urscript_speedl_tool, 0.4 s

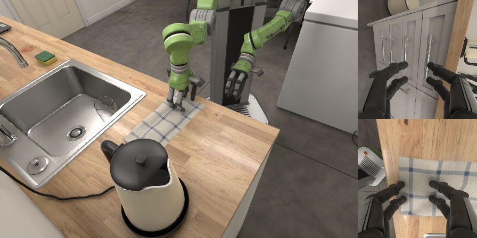R -33 582 613, 0 100 1, -57 1 -82, 49, tips 18 -33 147, 18 32 146, -18 33 146, -18 -33 147. L 172 671 733, -42 57 -70, -30 -82 -49, 39, tips 18 28 147, 18 -28 147, -18 -28 147, -18 28 147. Camera 1511, -6 74 67, 100 9 0

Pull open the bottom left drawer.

speedl(in_tool([-0.001, -0.002, 0.010, 0.00, 0.00, 0.00]), a=5) # right
rq_move(175) # right
set_thumb([0.000, 0.011, 0.000]) # right
set_index([0.000, -0.014, 0.001]) # right
set_middle([0.000, -0.012, 0.001]) # right
set_ring([0.000, 0.012, 0.001]) # right
speedl(in_tool([0.000, -0.001, -0.002, 0.00, 0.00, 0.00]), a=5) # left
rq_move(175) # left
set_thumb([0.000, 0.000, 0.000]) # left
set_index([0.000, 0.000, 0.000]) # left
set_middle([0.000, 0.000, 0.000]) # left
set_ring([0.000, 0.000, 0.000]) # left
